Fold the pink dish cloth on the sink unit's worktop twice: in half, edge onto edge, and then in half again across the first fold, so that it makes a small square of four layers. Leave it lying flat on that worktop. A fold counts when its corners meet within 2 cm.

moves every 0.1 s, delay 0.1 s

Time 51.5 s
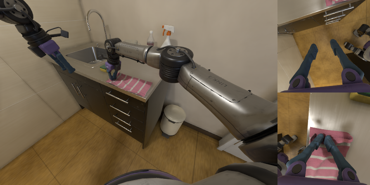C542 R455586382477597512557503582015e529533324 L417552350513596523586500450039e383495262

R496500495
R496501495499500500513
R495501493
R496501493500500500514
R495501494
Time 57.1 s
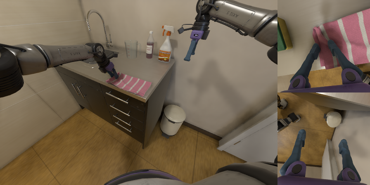C542 R572550383500600500558500582099e606516314 L458586389522590537586500449021e418523295

L503505498500500501494
L504505497
L504505497500500500495
L505505497
L504505498
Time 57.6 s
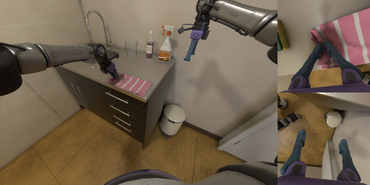C542 R572550383500600500558500582099e606516314 L460586388522590537586500449003e418522295

L503504498499500501500
L502502498
L503498498
L506493497501500502500e504489498
L509486495502500505500e508480496
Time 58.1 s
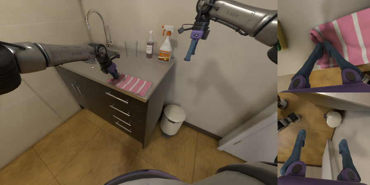C542 R572550383500600500558500582099e606516314 L462585387521591536586500449002e419519294

L511481493503500507500
L512480493503500507500
L510482493502499507500
L506489495
hold
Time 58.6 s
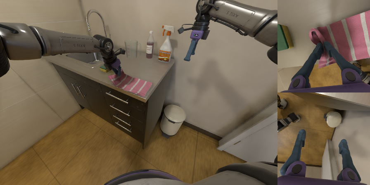C542 R572550383500600500558500582099e606516314 L467576383510591541586513450002e424509292

hold
L500500501
hold
hold
hold
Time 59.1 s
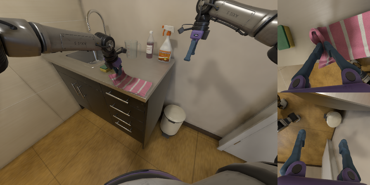C542 R572550383500600500558500582099e606516314 L468576383510591541586513450002e424509292

hold
hold
hold
hold
hold
hold
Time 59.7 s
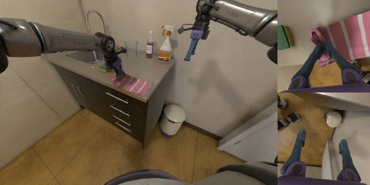C542 R572550383500600500558500582099e606516314 L468576383510591541586513450002e424509292

hold
hold
hold
hold
hold
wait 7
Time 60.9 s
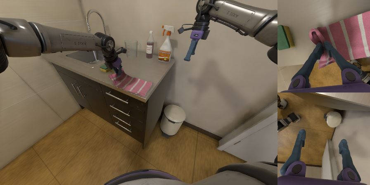C542 R572550383500600500558500582099e606516314 L468576383510591541586513450002e424509292

hold
hold
hold
hold
hold
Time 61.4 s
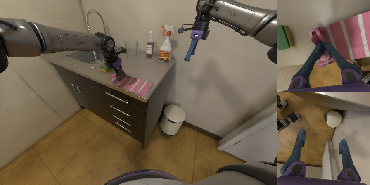C542 R572550383500600500558500582099e606516314 L468576383510591541586513450002e424509292

hold
hold
hold
hold
hold
hold
